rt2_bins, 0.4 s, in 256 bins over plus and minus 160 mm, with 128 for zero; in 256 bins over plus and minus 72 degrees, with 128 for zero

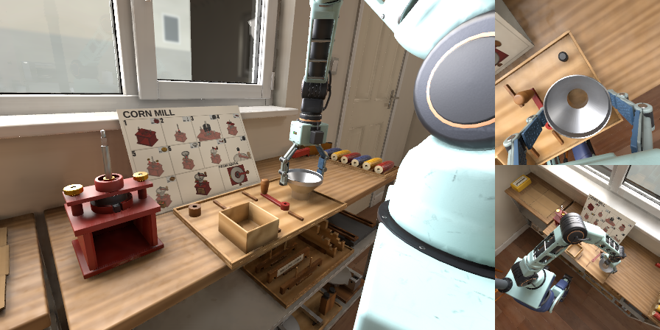R 335 -412 67, 0 0 -100, -57 -82 0, 122. Base. Camera 101 312 358, 49 -81 -32, -84 -53 5

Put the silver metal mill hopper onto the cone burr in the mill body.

0 128 128 130 128 128 128 47 128 128 128
